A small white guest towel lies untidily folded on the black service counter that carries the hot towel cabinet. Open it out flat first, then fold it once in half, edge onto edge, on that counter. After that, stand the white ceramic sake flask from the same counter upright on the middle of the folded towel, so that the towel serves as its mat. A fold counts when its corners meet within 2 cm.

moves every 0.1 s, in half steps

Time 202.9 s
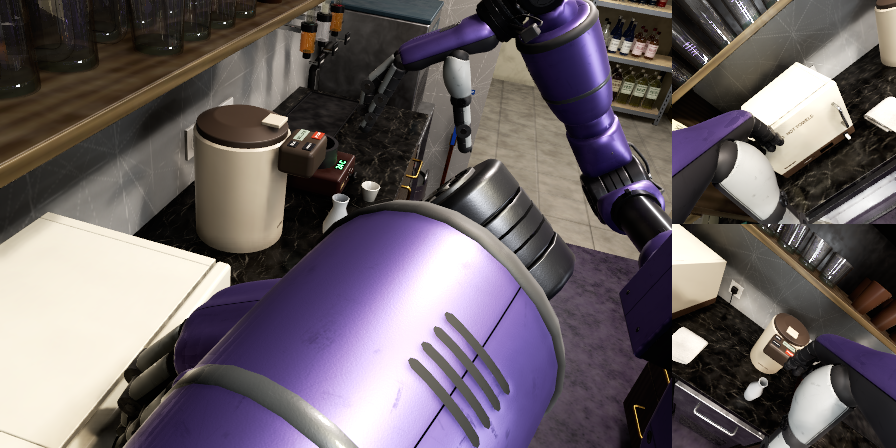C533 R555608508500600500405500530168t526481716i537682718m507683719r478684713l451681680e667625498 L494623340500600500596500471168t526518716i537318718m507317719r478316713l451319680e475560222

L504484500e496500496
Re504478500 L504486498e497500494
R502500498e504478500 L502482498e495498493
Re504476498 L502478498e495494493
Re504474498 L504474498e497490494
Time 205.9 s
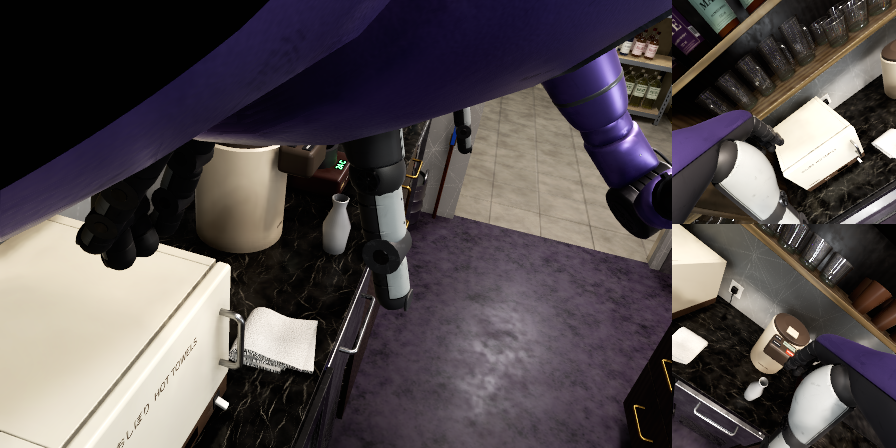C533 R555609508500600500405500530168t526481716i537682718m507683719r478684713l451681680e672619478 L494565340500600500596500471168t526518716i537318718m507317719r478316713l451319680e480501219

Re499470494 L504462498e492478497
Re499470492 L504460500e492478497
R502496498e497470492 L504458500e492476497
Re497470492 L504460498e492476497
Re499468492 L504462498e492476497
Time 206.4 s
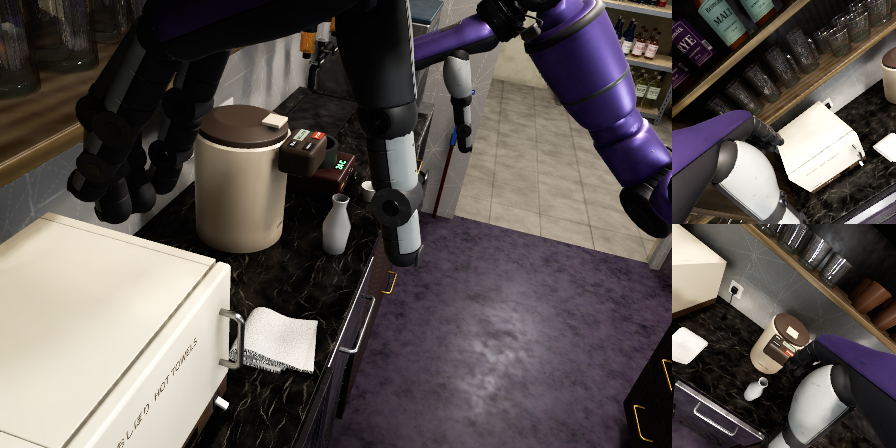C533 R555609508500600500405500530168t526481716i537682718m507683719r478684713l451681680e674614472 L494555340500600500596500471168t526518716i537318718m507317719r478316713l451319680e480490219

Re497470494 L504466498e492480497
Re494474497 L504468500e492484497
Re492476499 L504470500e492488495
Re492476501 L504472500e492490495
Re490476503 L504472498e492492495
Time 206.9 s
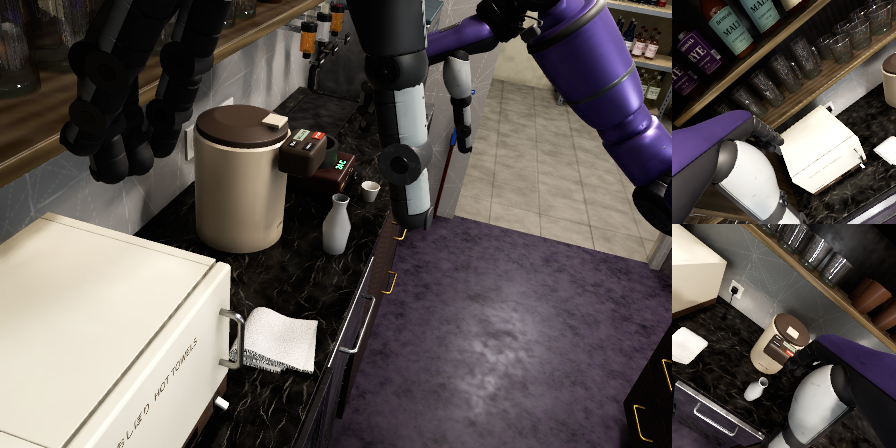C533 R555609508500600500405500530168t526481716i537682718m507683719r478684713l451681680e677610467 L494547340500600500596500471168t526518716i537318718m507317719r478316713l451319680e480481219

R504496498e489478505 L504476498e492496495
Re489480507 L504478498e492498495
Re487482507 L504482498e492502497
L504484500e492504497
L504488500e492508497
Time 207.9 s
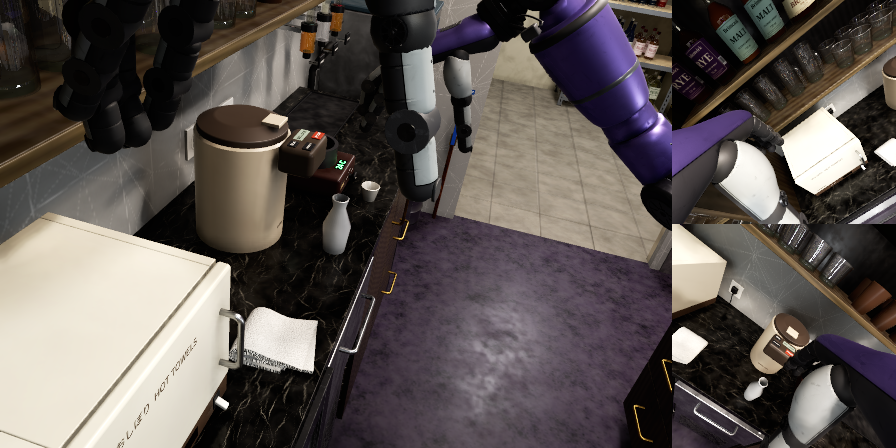C533 R555608508500600500405500530168t526481716i537682718m507683719r478684713l451681680e678607464 L494542340500600500596500471168t526518716i537318718m507317719r478316713l451319680e480475219

hold
Ri502500500m501500500r500482502l500496502
Ri503500500m502500500r501428488l503461511
Ri504500500m503500500r503398448l510407492
Rm503500500r504418408l513397443
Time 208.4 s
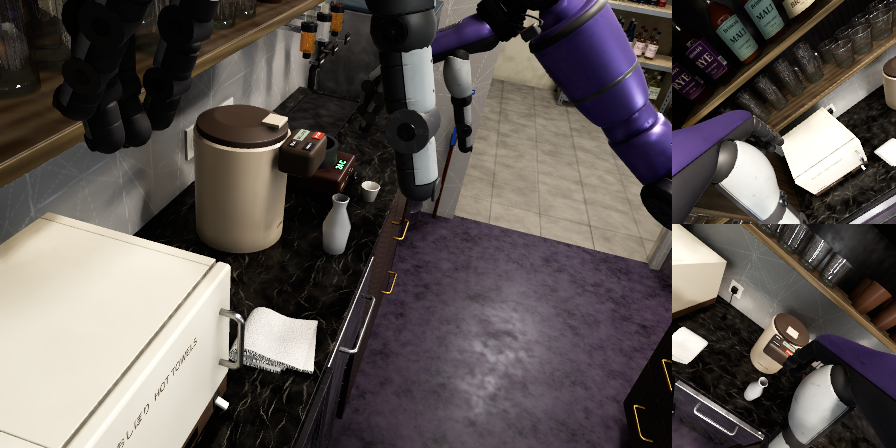C533 R555608508500600500405500530168t526481716i541682718m510683719r480586676l458603682e678607465 L494542340500600500596500471168t526518716i537318718m507317719r478316713l451319680e480475219

Rr503465423l508438421
Rr501495462l502486441
Rl500501479
Rt500501500i500498501m500499500r501500497l501502491
R494510483t500509502i500488501m500491500
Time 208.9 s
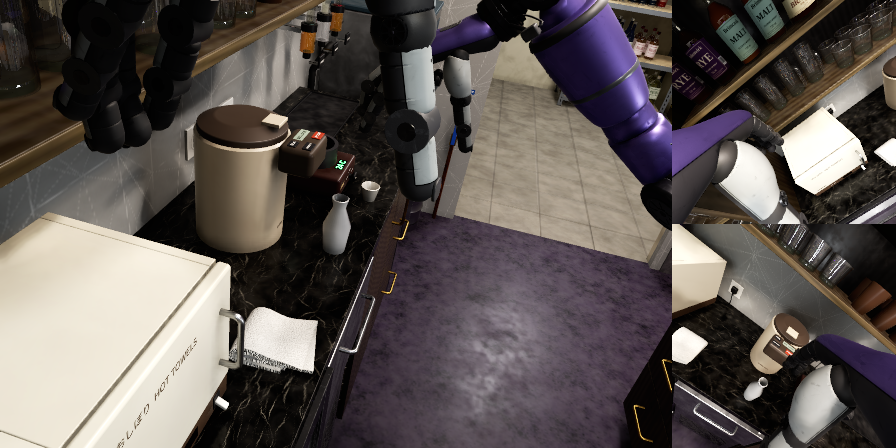C533 R555609508500600500405500530168t526481716i541681719m511682719r483570616l463568606e678607464 L494542340500600500596500471168t526518716i537318718m507317719r478316713l451319680e480475219

R482526460500498498500t500514502i500486501m500488500
R474538443500496498500t500513501i500489500m500488500
R472538439500494498500t500508500i500490499m500488500
R472538441498494498500i500489500m500488500
R474538441498496500500i500489500m500488500
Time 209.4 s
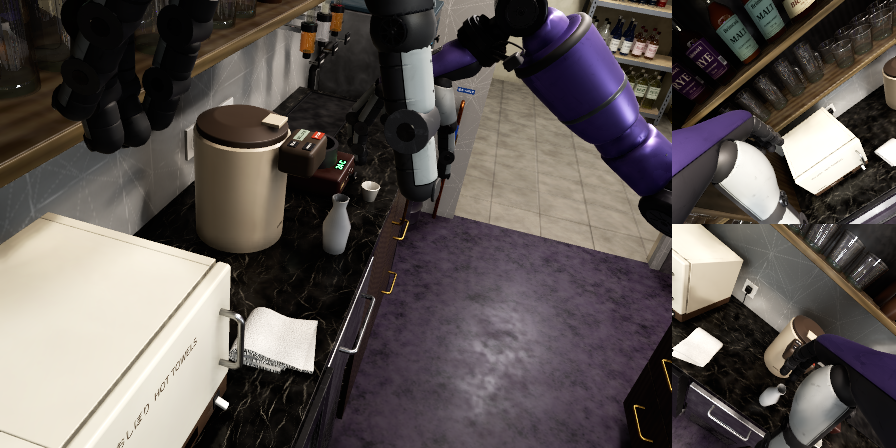C533 R547619493504600500404504527135t526498719i541658719m511661719r483570616l463568604e677609462 L494542340500600500596500471168t526518716i537318718m507317719r478316713l451319680e480475219

R474538441498496500500t500504498i500488500m500488500
R472538439498496500500t500510500i500489500m500488500
R472538441498496500500t500512500i501489500m500488500
R472538441498494502500t500511500i501495500m500489500
R472538443498494502500t500511500i500495500m500495500
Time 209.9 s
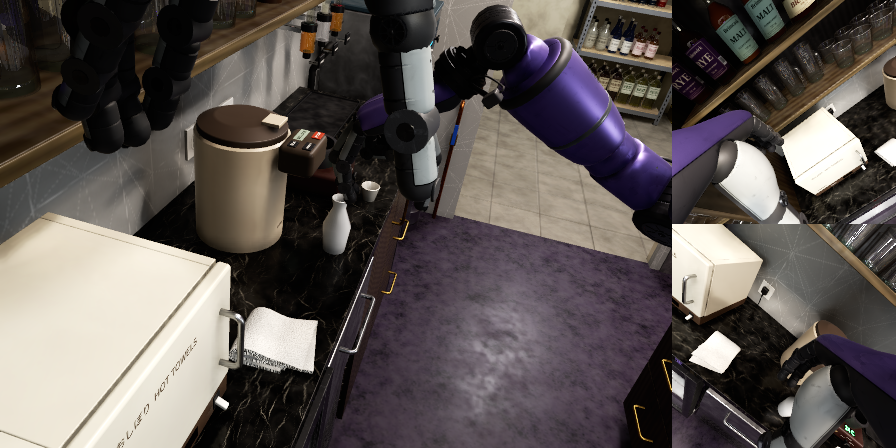C533 R539630477507600500403507523104t526512718i542643720m511642719r483570616l463568604e674613460 L494542340500600500596500471168t526518716i537318718m507317719r478316713l451319680e480475219

R474538443498496502500t500511500m500497500e457522486
R474538441498496502500t500499500i500499500
R472538439498496502500t500505500i500495500m500495500r500501498l500501498
R472538441498494500500t500504500i500499500m500499500r500501500l501500500
R472538441498494500500t500505500l500500501
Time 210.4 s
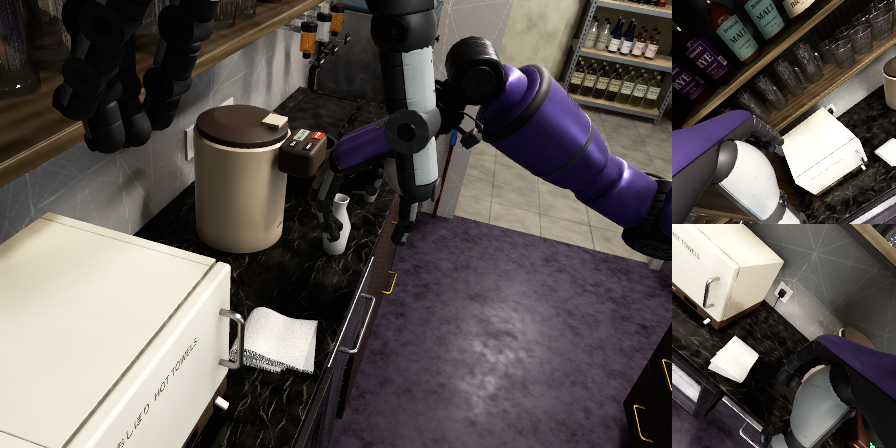C533 R531641462510599500402510519091t526521718i541638720m511639719r483571615l463568604e668617457 L494542340500600500596500471168t526518716i537318718m507317719r478316713l451319680e480475219

R472538441t500504500i500500499m500500499l500500501
R474538441498496502500t500502500i500501500m500501500
R474536441498496502500
R472538441498496500500
R472538443498494500500e445528470 L504498500
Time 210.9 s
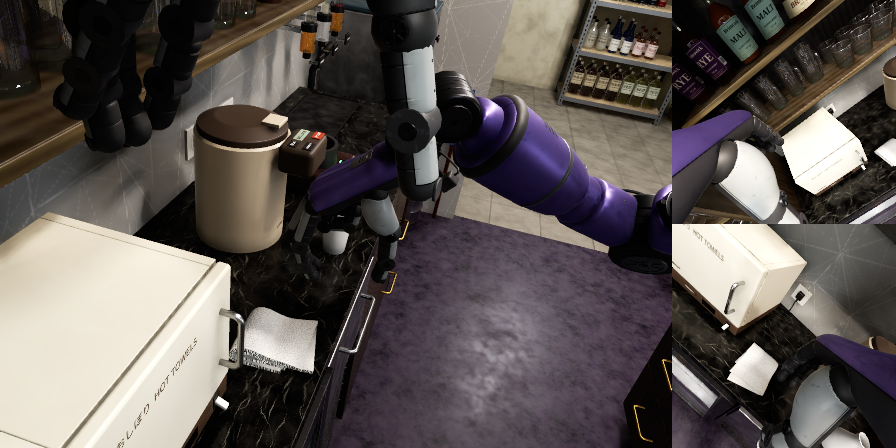C533 R523652446513599500402513516090t526523718i542640720m511640719r483571616l463569604e660623452 L494542340500600500596500471168t526518716i537318718m507317719r478316713l451319680e480475219

R472538443e447528468
R472538441498496502500e451526469
R472538441498496502500
R480528456498496502500
R492512479
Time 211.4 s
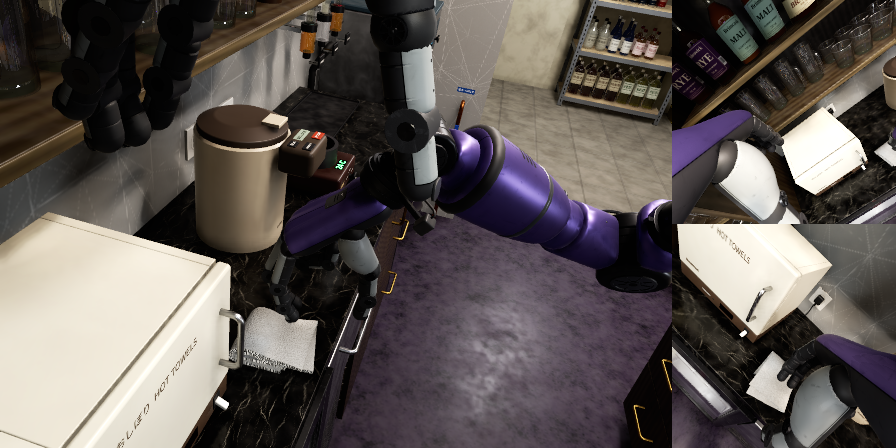C533 R515662432515599499402515512090t526523718i542640720m511640719r483571616l463569604e652628445 L494542340500600500596500471168t526518716i537318718m507317719r478316713l451319680e480475219

hold
hold
hold
hold
hold
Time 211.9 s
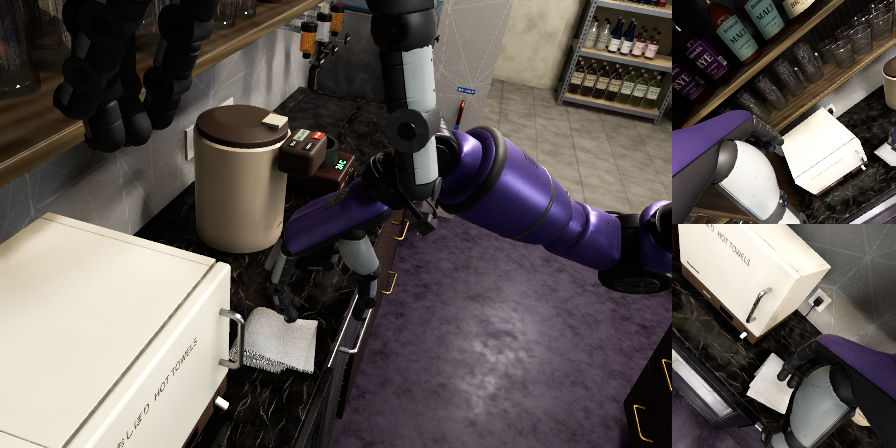C533 R515662432513599499402514512090t526523718i542640720m511640719r483571616l463569604e653629444 L494542340500600500596500471168t526518716i537318718m507317719r478316713l451319680e480475219

hold
R504498498
hold
hold
R502502500
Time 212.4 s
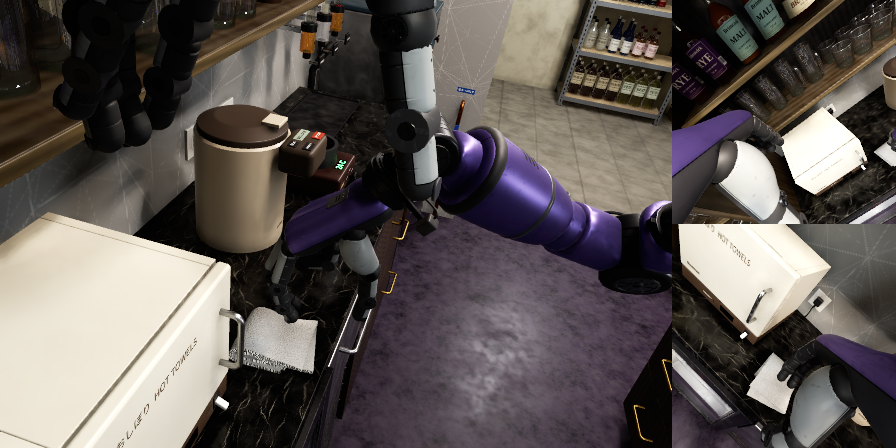C533 R515662432513599499402513512090t526523718i542640720m511640719r483571616l463569604e653629444 L494542340500600500596500471168t526518716i537318718m507317719r478316713l451319680e480475219

R502524500
R502546500
R504556500
R504554502
R502544500
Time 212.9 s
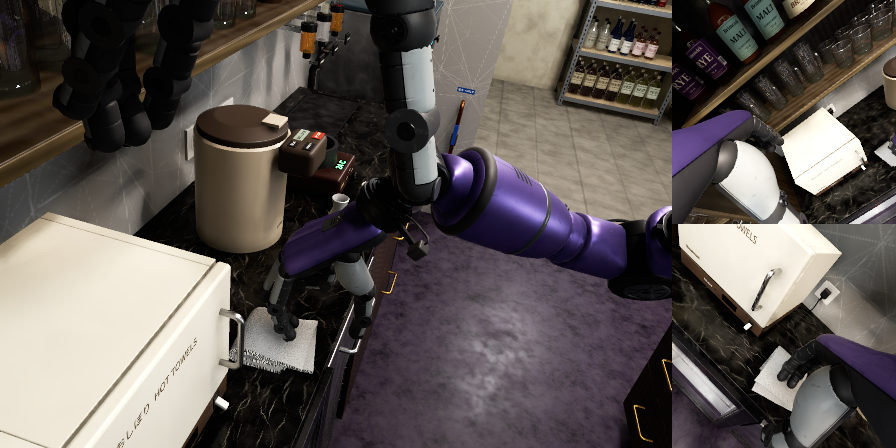C533 R515674433514599498402514512090t526523718i542640720m511640719r483571616l463569604e656630442 L494542340500600500596500471168t526518716i537318718m507317719r478316713l451319680e480475219

R502536498
R502530498
R504526498
R506520499
Rm501502501
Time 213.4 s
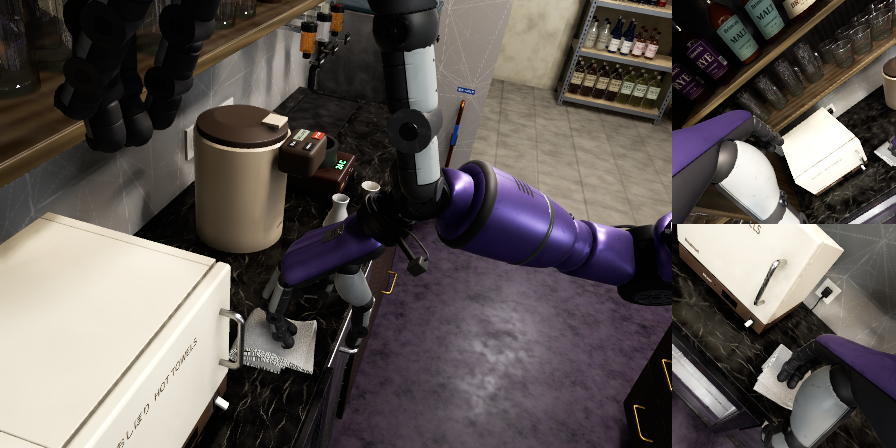C533 R515678433511599499401511512088t526523718i541638719m511638719r483571616l463569604e659631440 L494542340500600500596500471168t526518716i537318718m507317719r478316713l451319680e480475219

R506518499i501503500m501503501
Ri501504500
R508516497498500496500t500504500i500497501m500498501
R509516495501504508500t500505500i500496501m500496501
R513518493502506522500t500505500
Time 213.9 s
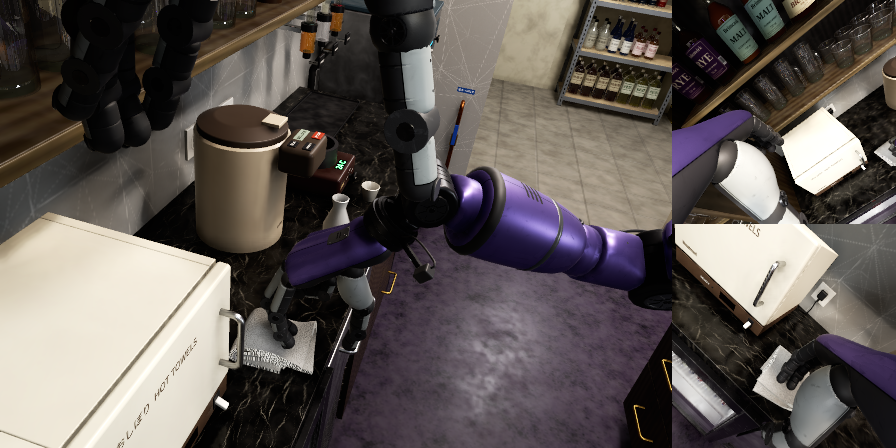C533 R514679432503600499401503514080t527527718i541633719m511634719r483571616l463569604e663631438 L494542340500600500596500471168t526518716i537318718m507317719r478316713l451319680e480475219

R519522492505508531500t500505500i500495500m500496500
R521524490507508533500t500504500i500495500m500495500
R523526490507508533500t500504500i500495500
R523526490507508533500t500504500i500495500m500495500
R525524488507508533500t500505500i500495500m500495500
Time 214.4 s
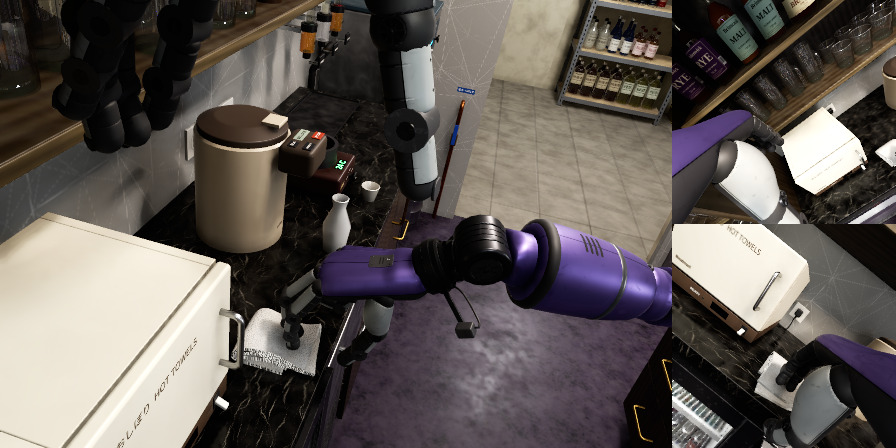C533 R516683431471595506407470520069t527534718i541629720m511629719r483571616l463569604e691633419 L494542340500600500596500471168t526518716i537318718m507317719r478316713l451319680e480475219

R527524489509508533500t500505500i500494500m500495500
R527524489509508533500t499505500i500494500m500495500
R525524486509510533500t499505500i500494500m500495500
R523522488509510531500t500505500i500493500m500495500
R521520488509508527500t500505500i500493500m500494500
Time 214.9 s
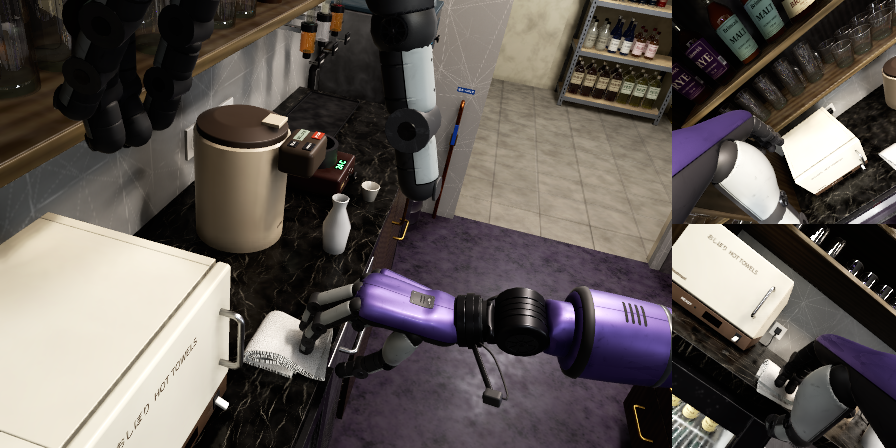C533 R520686429442580516423440522055t526542718i542622720m511624720r483571616l463569604e708632388 L494542340500600500596500471168t526518716i537318718m507317719r478316713l451319680e480475219

R519516492508506521500t500505500i500492500m500494500
R517512496505504515500t500505499i500492499m500494499
R512508497503502510500t500505500i500496499m500494500
R510506497503502506500t500504500m500494500
R506504499502500502500t500503500m500494499
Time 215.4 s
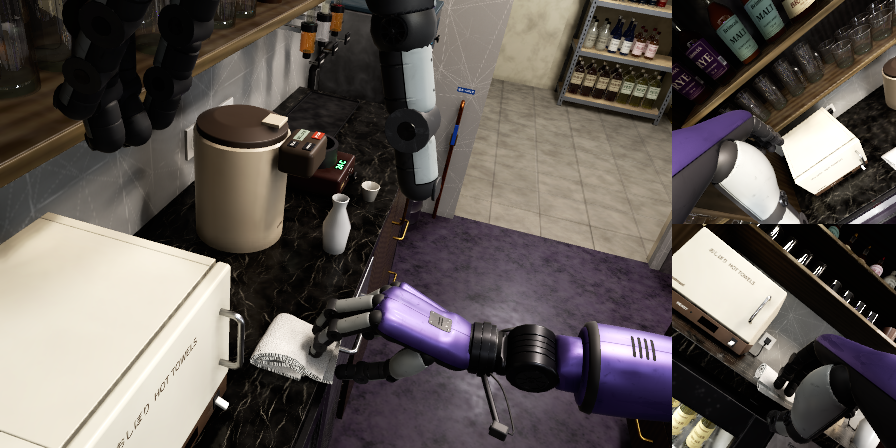C533 R523687428432570521433428520042t527549718i542617720m511617720r483571616l463569604e710632374 L494542340500600500596500471168t526518716i537318718m507317719r478316713l451319680e480475219

R502500500t500505500m500493499
R498498502m500493499
R498498502t500504500m500494500
R498498502t500504500m500499499
R498498502t499504500
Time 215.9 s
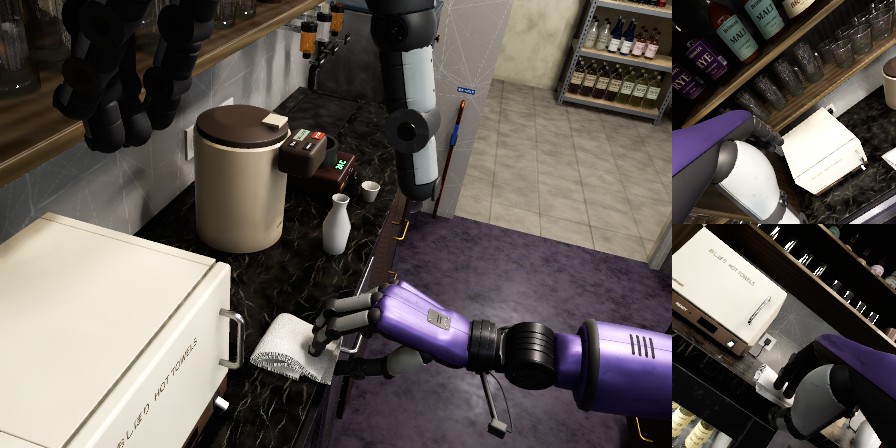C533 R522686428432570521433429520032t527555718i542615719m511612719r483571616l463569604e710632375 L494542340500600500596500471168t526518716i537318718m507317719r478316713l451319680e480475219

R500498500t499504500
R502496500t500504500
R506496499t500504500
R506494499t500504500
R506494499t500504500
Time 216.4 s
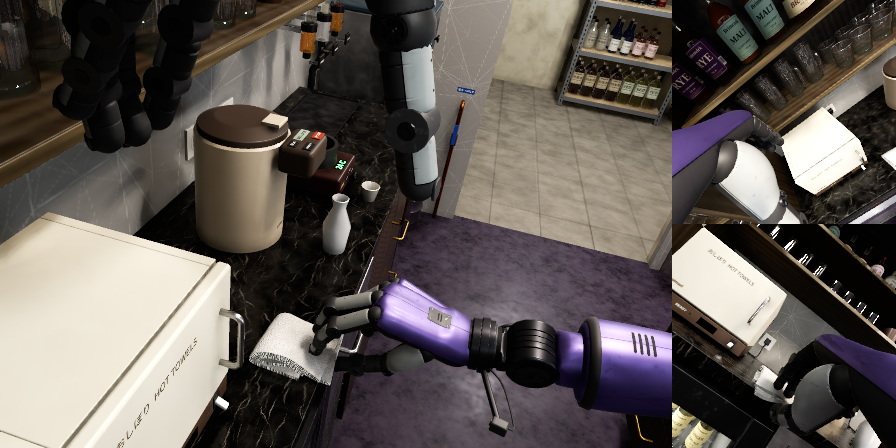C533 R522685428432570521433429520026t526561718i542616720m511613719r483571616l463569604e711632375 L494542340500600500596500471168t526518716i537318718m507317719r478316713l451319680e480475219

R506494499t500504500
R506496499t500504500
R506494499t500504500
Rt500504500
R502494500498500498500t500504500
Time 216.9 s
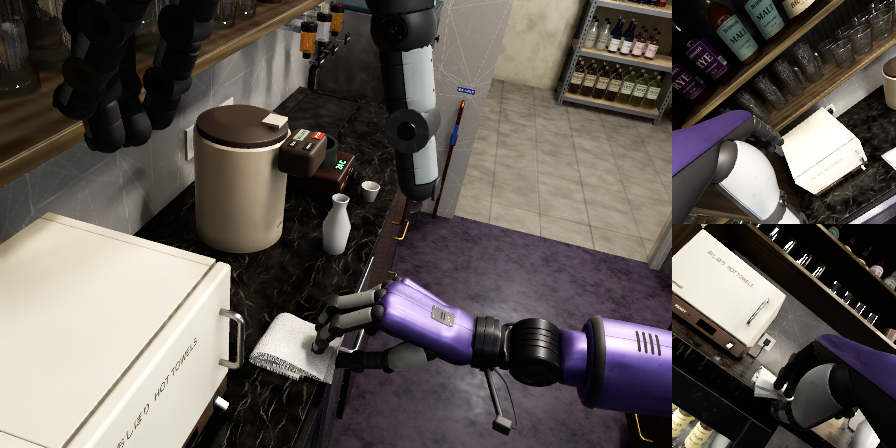C533 R523684428432571521432429520020t527568718i542616720m511613719r483571616l463569604e712631375 L494542340500600500596500471168t526518716i537318718m507317719r478316713l451319680e480475219

R494484501495500489500t500504500
R486470503494500479500t500504500
R483462504493500473500t499504500
R485460505493500471500t499504500
R485460505493500473500t500504500
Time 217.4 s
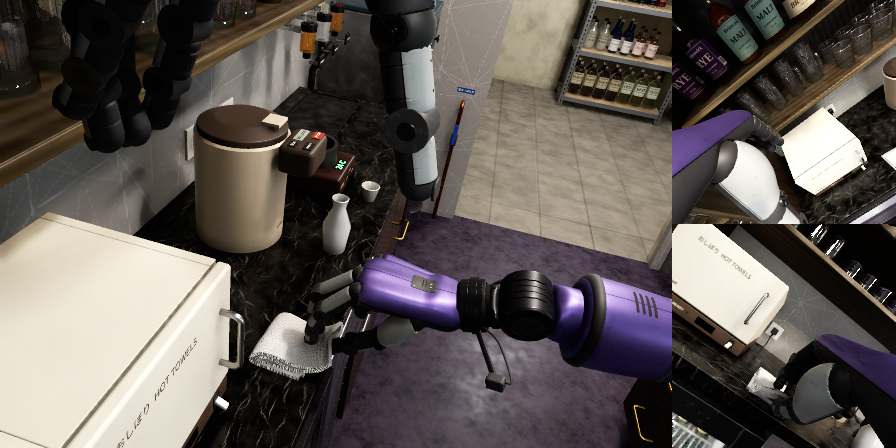C533 R520677429450585515419448525014t526574718i542616719m511613719r483571616l463569604e708633386 L494542340500600500596500471168t526518716i537318718m507317719r478316713l451319680e480475219

R485462505492500475500t500500499i500499500
R483464504492498475500t501508497i499494499m500495499r499500497l501500498
R486466503492498477500t500502500i500496500m500497500r499500500l501500500
R492478503495500485500t500500501i500495500m500496500
Rt499498501i500496500m500496500
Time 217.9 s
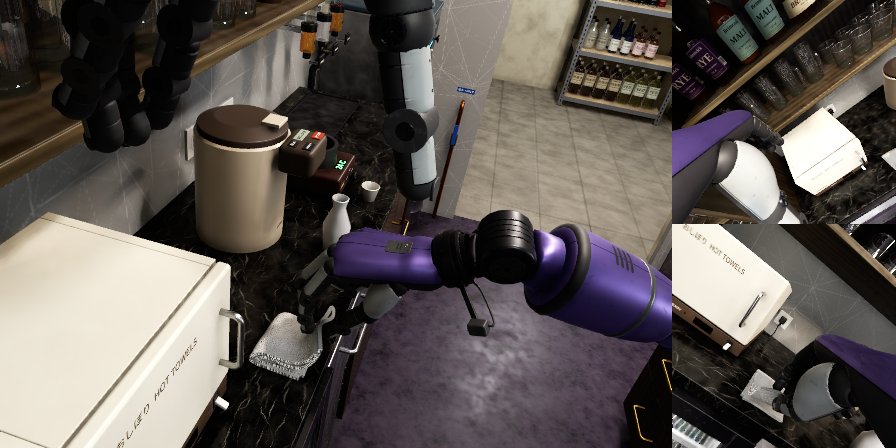C533 R517670430468594510410467528006t526577718i542610719m511609719r482571615l463569604e693637402 L494542340500600500596500471168t526518716i537318718m507317719r478316713l451319680e480475219

Ri500495500m500496500
R504500498i500495500m500496500
Ri500495500m500495500
Ri500494500m500495500
Ri500494500m500495500
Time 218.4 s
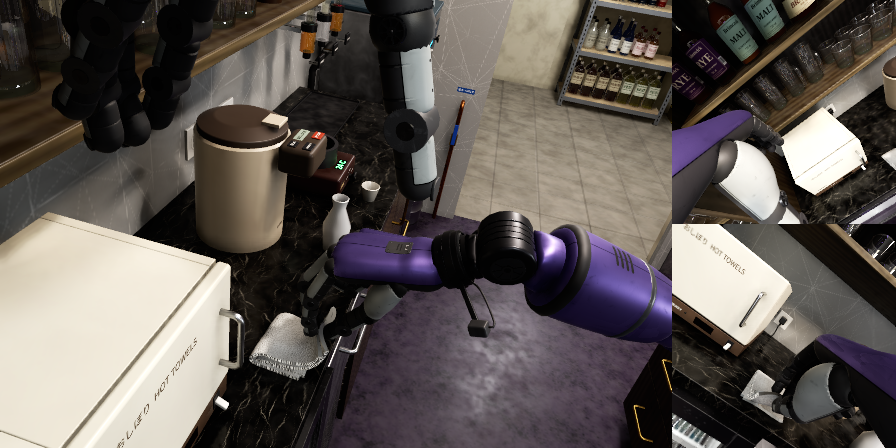C533 R517670430467594510410466528003t526574718i542604720m511603720r482571616l463569604e693637402 L494542340500600500596500471168t526518716i537318718m507317719r478316713l451319680e480475219

Rt500500499i499493500m500494500
Ri499492499m500493499
Ri499491499m500493499
Rt501502499i500492499m500493499
Ri500498499m499493499
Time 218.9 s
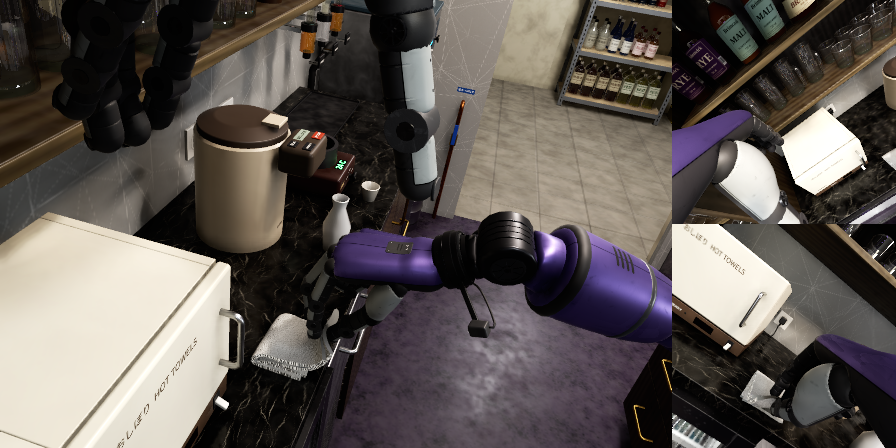C533 R517670429467594510410466528002t526567719i542596721m512596720r482571616l463569604e694637401 L494542340500600500596500471168t526518716i537318718m507317719r478316713l451319680e480475219

Rm499493499
Rt500505499m500492499
Rt501512496i498492498m500494497r500500498l500500498
Rt502522492i497488496m499491494r500500495l501500495
Rt503531489i497485495m498487492r500500495
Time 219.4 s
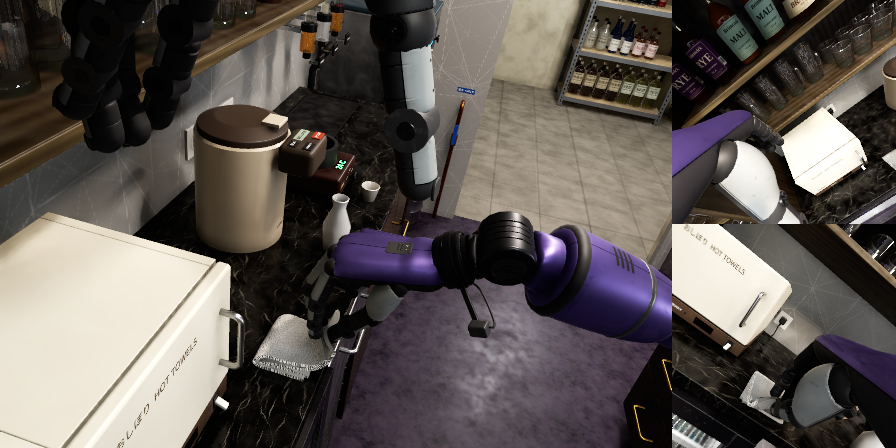C533 R517670429467594510410466528001t525567718i541595720m511594720r482570612l463569601e694637401 L494542340500600500596500471168t526518716i537318718m507317719r478316713l451319680e480475219

Ri497486495r500500495l501501496
Rr500501495l501501496
Rr500501495l501501496
R500496496500502500500r500501495l501501496
R486474480497514494500r500501495l500501496e424530492
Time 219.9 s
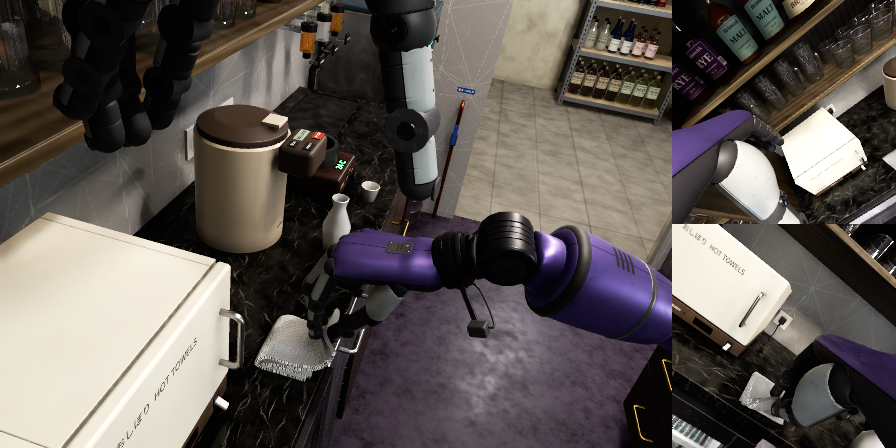C533 R517670429468594510411466530000t525568718i542594720m511594720r483571604l463571594e693638401 L494542340500600500596500471168t526518716i537318718m507317719r478316713l451319680e480475219

R469450465495526489500r500501495l500501496e374550469
R460436458495534485500r499501496l500501496e340552470
R458438454494534483500r499502497l500501497e328540495
R462436462494534483500l500502498e321526520
R469438469493532485500r500503498e318518508
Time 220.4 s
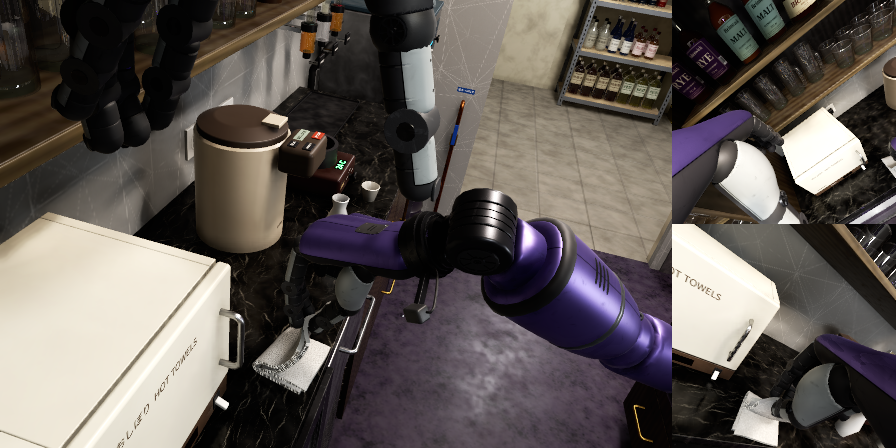C533 R508654419482597513423478559000t524568718i542594719m511594720r482573599l461573589e662647394 L494542340500600500596500471168t526518716i537318718m507317719r478316713l451319680e480475219

R475436471491532487500e322512474
R481434472489532487500
R486430477489532487500r499501499
R490432481489532487500
R491438489489534489500
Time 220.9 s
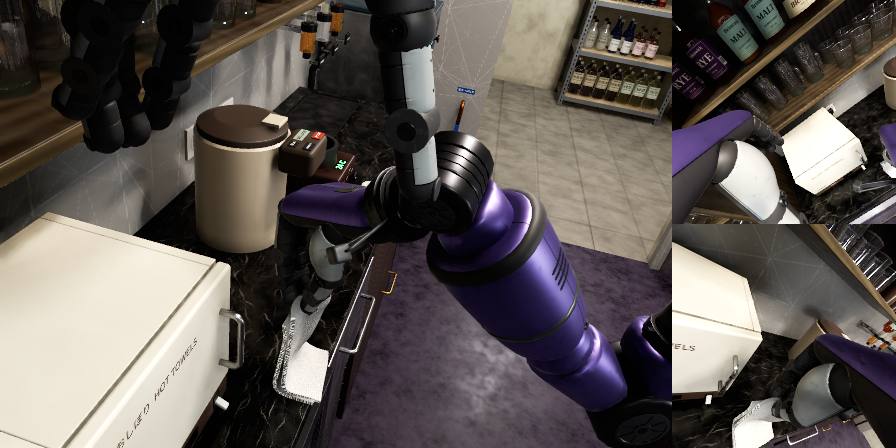C533 R504637413493600507445490583000t523567718i542593719m511594720r482575598l461574589e626648382 L494542340500600500596500471168t526518716i537318718m507317719r478316713l451319680e480475219

R490450497491532489500e364468478
R489480511489526489500e395472487
R485512531487518491500e426478493
R483544551487514491500e457484528
R479562564489512493500e477488564
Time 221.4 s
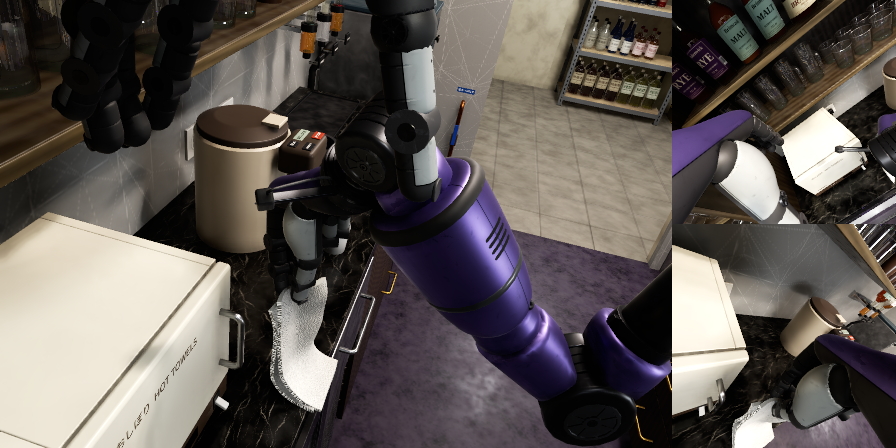C533 R500640419502600496463505593000t523567719i541593719m511594720r482575598l461574589e606643379 L494542340500600500596500471168t526518716i537318718m507317719r478316713l451319680e480475219

R479570572488510495500e486492559
R479572572486506497500e484492537
R479568570486502499500e481490528
R479566570488500499500e479490530
R479568570490502499500e479488532
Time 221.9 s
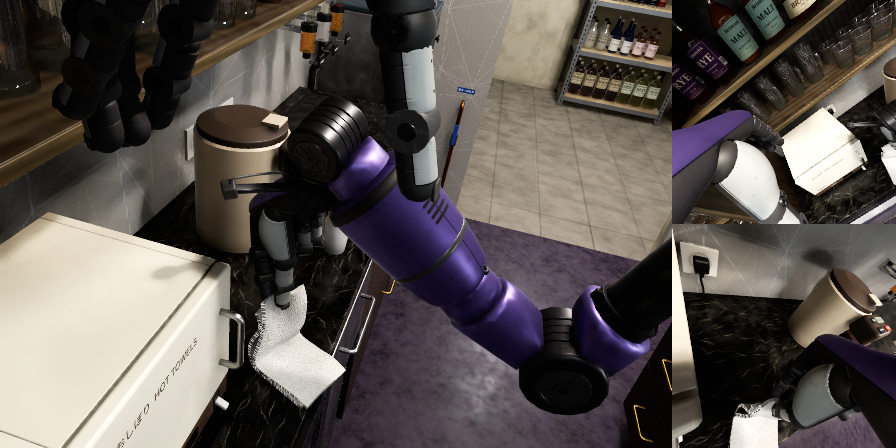C533 R494660438509597479466523591000t523567719i541592719m511594720r482575598l461574589e603641390 L494542340500600500596500471168t526518716i537318718m507317719r478316713l451319680e480475219

R479568570490502499500
R479560566490502501500
R482554562492502501500e478482554
R482546560494502501500e490478583
R484542563496502502500e496472598
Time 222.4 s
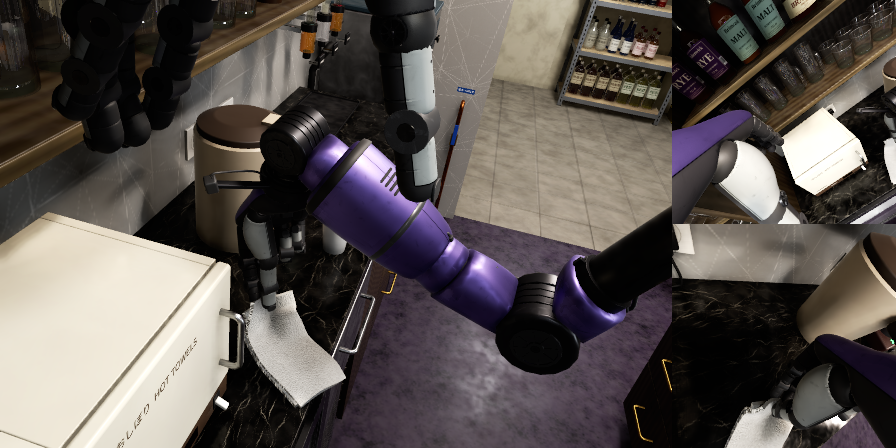C533 R488675454514593467468536588000t523567719i541592719m511594719r482575598l461574589e598637404 L494542340500600500596500471168t526518716i537318718m507317719r478316713l451319680e480475219

R484536561496502502500e494466596
R486530555494502503500e487468573
R493514533e484480537
hold
hold
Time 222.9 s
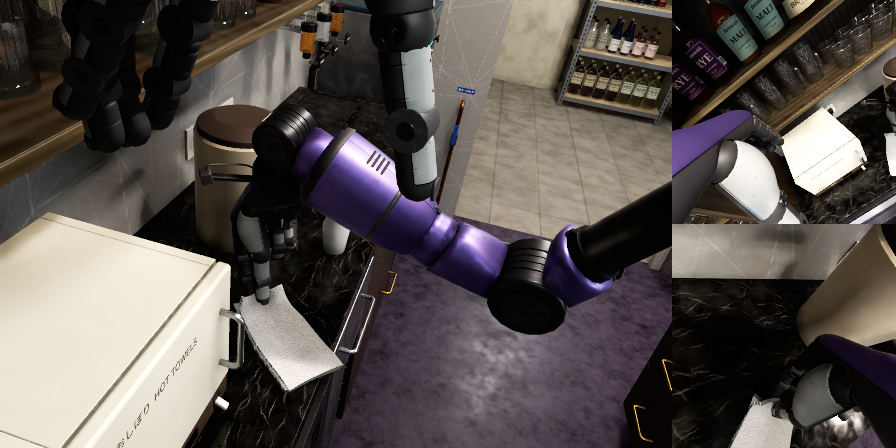C533 R485681463514591462468541586000t523567719i541592719m511594720r482575598l461574589e598631420 L494542340500600500596500471168t526518716i537318718m507317719r478316713l451319680e480475219

hold
hold
R502498500508500503500t506530490i497489496m499487494
R504494500514500505500t505516494i499499499m500498497r500499503l501499503
R504490498516500506500t503489499i501522502m500518500r500498506l502496509
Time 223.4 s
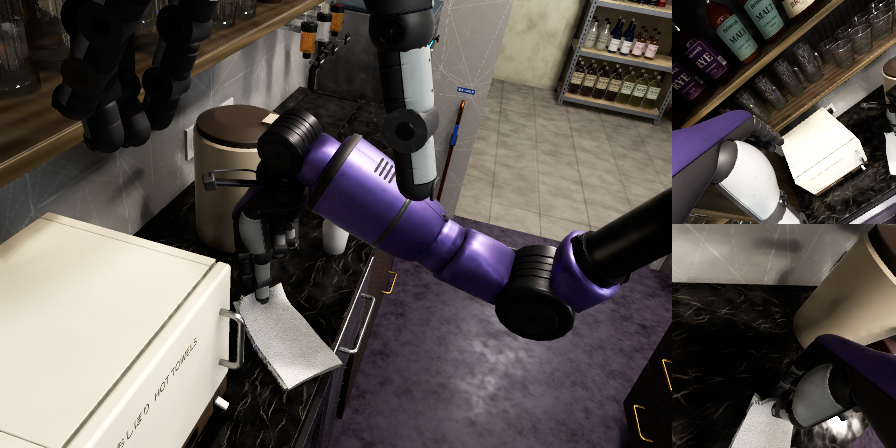C533 R485680463511594469468533589001t524568718i541595720m511596719r482574600l462573591e602633419 L494542340500600500596500471168t526518716i537318718m507317719r478316713l451319680e480475219

R504490496516500506500t504478499i500528501m500528500r500496513l501497509
R502490496514500505500t502469501i500533501m500523500r500498508l501497511
R502490498514498505500t500478500i500516499m500517500
R502474496516492506500i500505499m500508500r500500504
R505462492516486506500t499497500m500504500l501500502
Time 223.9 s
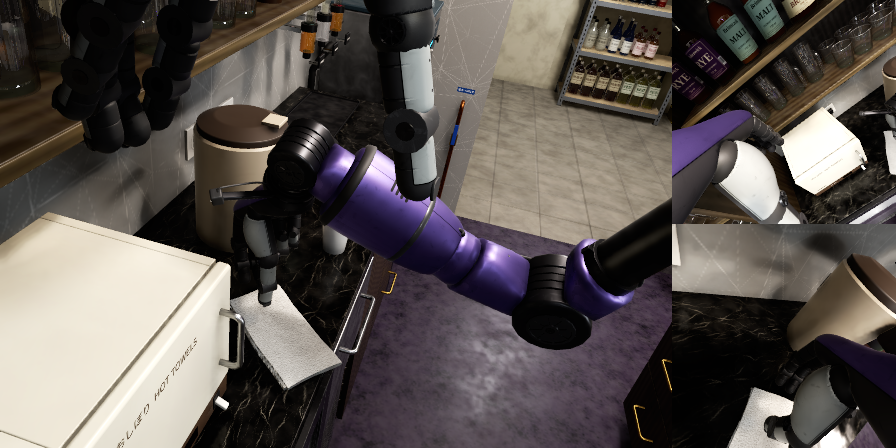C533 R484676463506599484463517591064t527537717i542627720m511627719r482571612l462569604e608636417 L494542340500600500596500471168t526518716i537318718m507317719r478316713l451319680e480475219

R507458491517480508500r500500504
R507462489515474508500r500500503
R510472485509468507500
R510478485502466504500
R510484481498464502500
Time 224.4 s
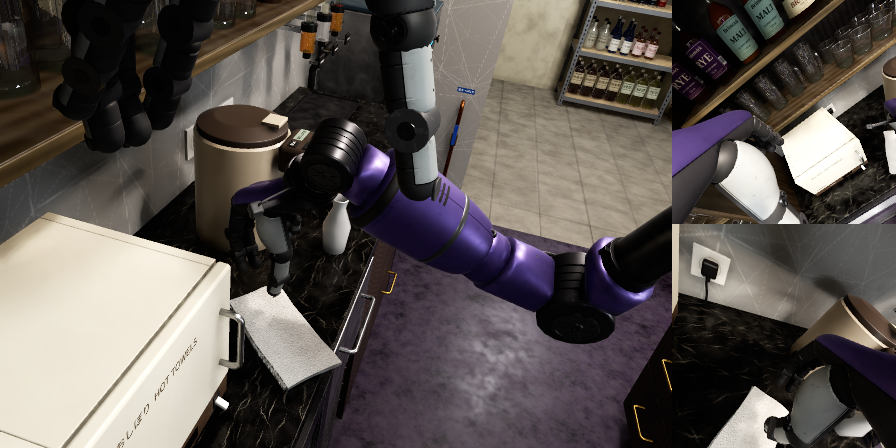C533 R486667460503600497438504578064t526537718i541627720m511627719r483571616l463569605e620638422 L494542340500600500596500471168t526518716i537318718m507317719r478316713l451319680e480475219

R512486479498464502500
R515492473498466502500e517488532
R515496471498466502500
R515498471498466502500
R515500475496466504500
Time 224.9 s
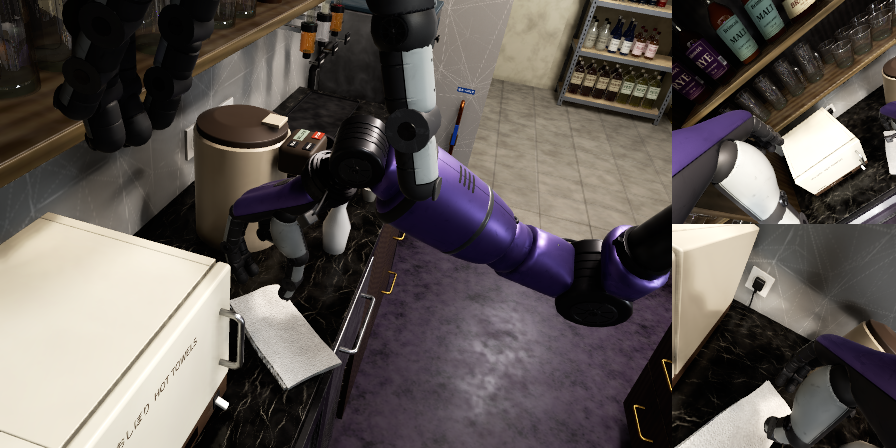C533 R489666453503600499415503553064t526537718i541627720m511627719r483571616l463569605e630636430 L494542340500600500596500471168t526518716i537318718m507317719r478316713l451319680e480475219

R514500477498466504500
R514500477498464502500
R512498477498466502500
R512498477498466504500
R515500475498466504500
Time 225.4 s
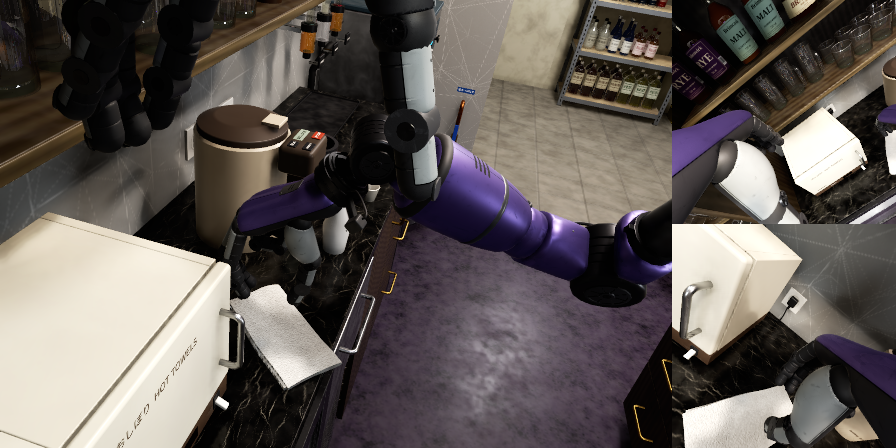C533 R491666446502600501402502522064t526537718i541627720m511627719r483571616l463569605e639632439 L494542340500600500596500471168t526518716i537318718m507317719r478316713l451319680e480475219

R514500477498466502500
R512498477498466502500
R512498479498466504500
R514498477496466504500
R514498479496468502500
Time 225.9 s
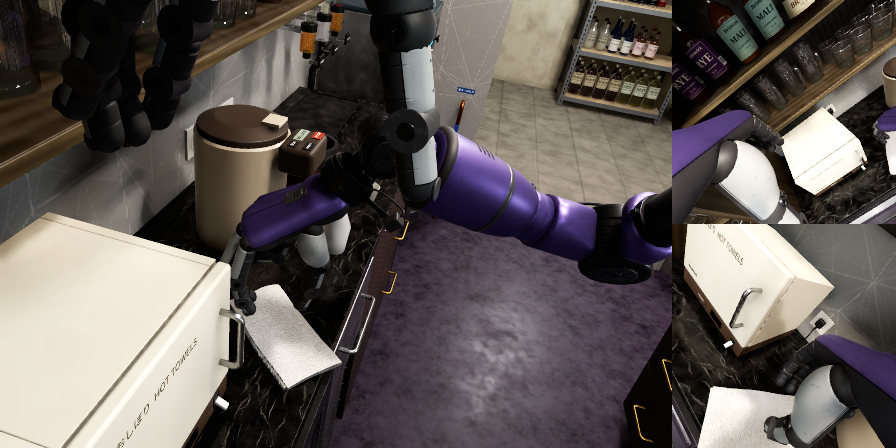C533 R494666440500600501401500488064t526537718i541627720m511627719r483571616l463569605e644627448 L494542340500600500596500471168t526518716i537318718m507317719r478316713l451319680e480475219

R509500489498482502500
hold
R504500500496500500500
R504498500
hold
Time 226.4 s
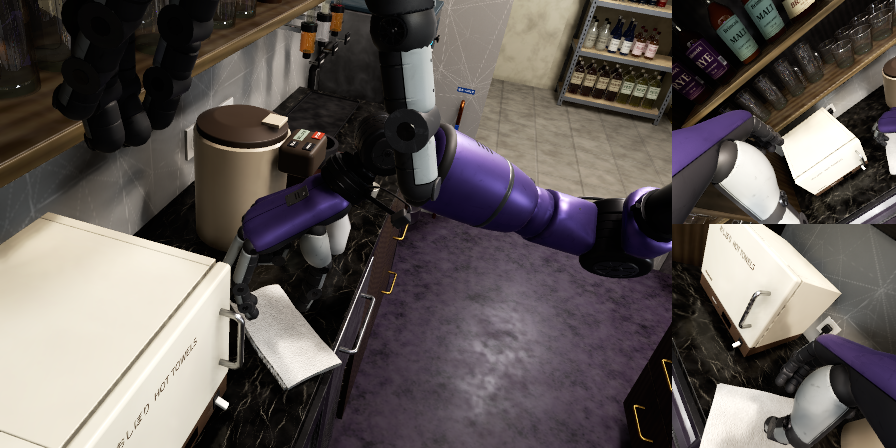C533 R494666439500600500402500483064t526537718i541627720m511627719r483571616l463569605e645625450 L494542340500600500596500471168t526518716i537318718m507317719r478316713l451319680e480475219

R502500498500498500500
R506508501500484500500
R510518505500470500500
R511526509500466500500
R513528507500466500500
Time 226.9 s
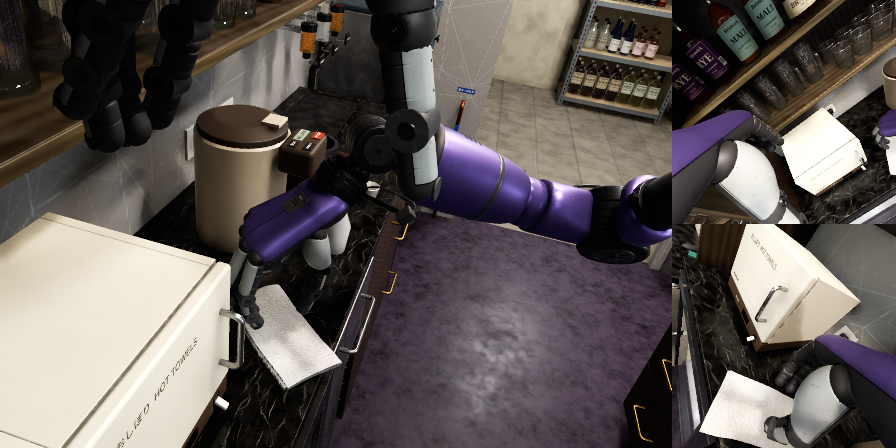C533 R496671440501600501408501461064t526537718i541627720m511627719r483571616l463569605e645621455 L494542340500600500596500471168t526518716i537318718m507317719r478316713l451319680e480475219

R512528505500468500500
R510528503500474500500
R506532503498488500500e467506491
R504534502e474516481
R502522502500506502500
